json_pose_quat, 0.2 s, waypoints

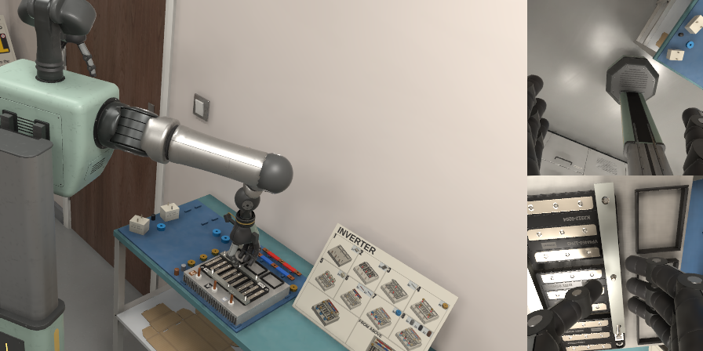R 339 -473 95, 3 -3 -100, 90 -43 4, 22, tips 0 -21 145, 23 18 146, 0 18 147, -23 18 146. L 438 209 547, 0 0 -100, 0 -100 0, 126, tips 0 76 145, 23 -74 147, 0 -74 147, -23 -74 147. Base. Camera -1084 -878 1239, 84 22 -49, 33 -93 14
{"right": {"position": [0.339, -0.473, 0.095], "rotation": [0.022, 0.845, 0.534, 0.004], "gripper": 0.022, "thumb": [0.000, -0.021, 0.145], "index": [0.023, 0.018, 0.146], "middle": [0.000, 0.018, 0.147], "ring": [-0.023, 0.018, 0.146]}, "left": {"position": [0.438, 0.209, 0.547], "rotation": [0.001, -1.000, 0.000, 0.001], "gripper": 0.126, "thumb": [0.000, 0.076, 0.145], "index": [0.023, -0.074, 0.147], "middle": [0.000, -0.074, 0.147], "ring": [-0.023, -0.074, 0.147]}, "base": [0.000, 0.000, 0.000]}

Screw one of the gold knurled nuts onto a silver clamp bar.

{"right": {"position": [0.339, -0.472, 0.107], "gripper": 0.021}, "left": {"rotation": [0.000, -1.000, 0.000, 0.001]}}
